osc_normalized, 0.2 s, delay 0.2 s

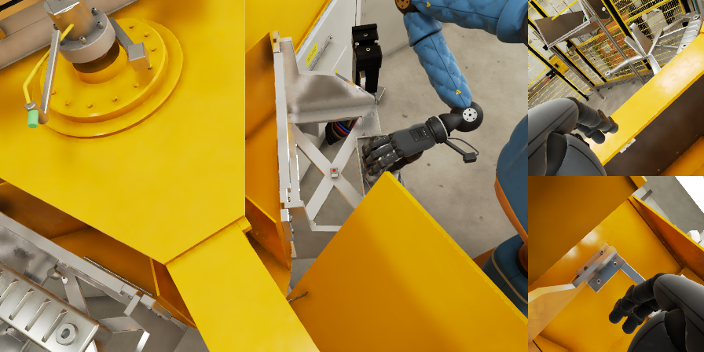R 314 -317 1214, 63 -15 -76, 77 -2 64, 61, tips 17 8 123, 27 85 125, 6 85 125, -16 85 121. L 419 197 1752, 0 0 -100, -100 0 0, 96, tips 17 13 122, 29 -106 124, 6 -107 125, -18 -107 121. Camera 692 152 2198, -10 -51 -85, -90 41 -14

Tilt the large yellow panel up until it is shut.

[0.022, 0.208, 0.112, 0.059, -0.147, 0.169, -0.26, 0.000, 0.000, 0.000, 0.000, 0.000, 0.000, 0.000, 0.000, 0.000, 0.000, 0.000, 0.000, 0.000, 0.000, 0.000, 0.000, 0.000, 0.000, -1.00, 0.000, 0.000, 0.000, 0.000, 0.000, 0.000, 0.000, 0.000, 0.000, 0.000, 0.000, 0.000]
